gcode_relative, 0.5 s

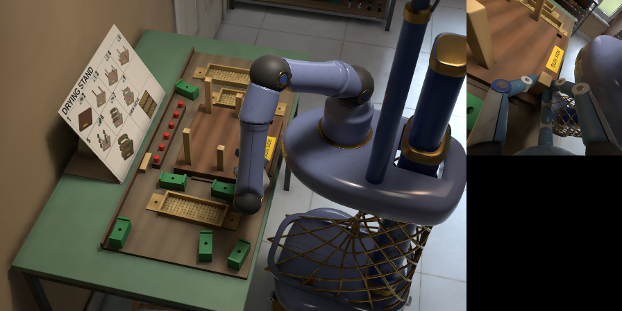R 271 184 78, 20 -85 -49, -98 -21 -4, 12, tips 0 -20 146, 6 9 141, -7 9 142. Base. Camera -87 1312 1420, 24 -63 -74, -93 -36 0

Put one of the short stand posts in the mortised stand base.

G91 G1 X-0.2 Y-0.3 Z-7.3 A7.6 B1.0 C0.0 S0.0
